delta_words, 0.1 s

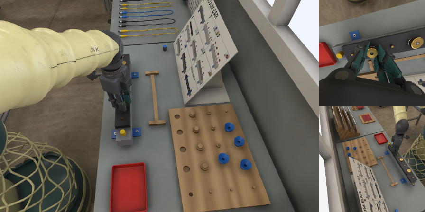R -149 563 448, -1 100 1, 40 0 92, 24. Camera 668, -2 80 60, 100 3 0

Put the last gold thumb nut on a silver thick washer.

R right 1 away 2 cw 27 close 24
